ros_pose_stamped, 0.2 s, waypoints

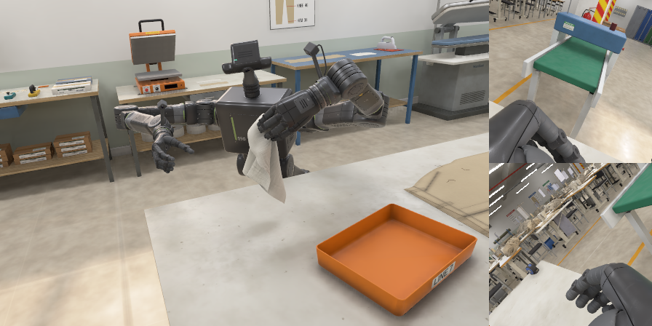R 553 -35 1011, 18 96 -23, 98 -19 -2, 65, tips 15 7 125, 21 87 125, 4 86 125, -13 87 122, -27 89 109. L 608 259 1145, -14 -80 -59, -98 18 -2, 0, tips 14 -32 123, 20 -44 123, 6 -46 125, -13 -47 122, -27 -49 110. Camera 1380 584 1407, -83 -41 -39, -42 91 -6
right_pose: {position: {x: 0.5533, y: -0.0346, z: 1.0114}, orientation: {x: -0.607, y: -0.496, z: -0.475, w: 0.400}}
right_gripper: {position: 0.0646}
right_thumb: {thumb_x: 0.0149, thumb_y: 0.0068, thumb_z: 0.1246}
right_index: {index_x: 0.0214, index_y: 0.0866, index_z: 0.1251}
right_middle: {middle_x: 0.0041, middle_y: 0.0862, middle_z: 0.1253}
right_ring: {ring_x: -0.0126, ring_y: 0.0870, ring_z: 0.1217}
right_little: {little_x: -0.0271, little_y: 0.0886, little_z: 0.1093}
left_pose: {position: {x: 0.6081, y: 0.2587, z: 1.1455}, orientation: {x: 0.567, y: -0.687, z: 0.297, w: 0.344}}
left_gripper: {position: 0.0000}
left_thumb: {thumb_x: 0.0140, thumb_y: -0.0320, thumb_z: 0.1234}
left_index: {index_x: 0.0202, index_y: -0.0444, index_z: 0.1235}
left_middle: {middle_x: 0.0056, middle_y: -0.0462, middle_z: 0.1251}
left_ring: {ring_x: -0.0128, ring_y: -0.0473, ring_z: 0.1219}
left_little: {little_x: -0.0272, little_y: -0.0486, little_z: 0.1095}

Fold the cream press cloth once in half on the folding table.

right_pose: {position: {x: 0.5593, y: -0.0336, z: 1.0115}, orientation: {x: -0.587, y: -0.492, z: -0.493, w: 0.413}}
right_gripper: {position: 0.0651}
right_thumb: {thumb_x: 0.0149, thumb_y: 0.0078, thumb_z: 0.1245}
right_index: {index_x: 0.0213, index_y: 0.0871, index_z: 0.1251}
right_middle: {middle_x: 0.0042, middle_y: 0.0863, middle_z: 0.1253}
right_ring: {ring_x: -0.0126, ring_y: 0.0866, ring_z: 0.1216}
right_little: {little_x: -0.0272, little_y: 0.0890, little_z: 0.1090}
left_pose: {position: {x: 0.6081, y: 0.2411, z: 1.1432}, orientation: {x: 0.560, y: -0.670, z: 0.313, w: 0.373}}
left_thumb: {thumb_x: 0.0181, thumb_y: -0.0584, thumb_z: 0.1124}
left_index: {index_x: 0.0190, index_y: -0.0312, index_z: 0.1168}
left_middle: {middle_x: 0.0050, middle_y: -0.0384, middle_z: 0.1208}
left_ring: {ring_x: -0.0128, ring_y: -0.0482, ring_z: 0.1218}
left_little: {little_x: -0.0271, little_y: -0.0485, little_z: 0.1095}
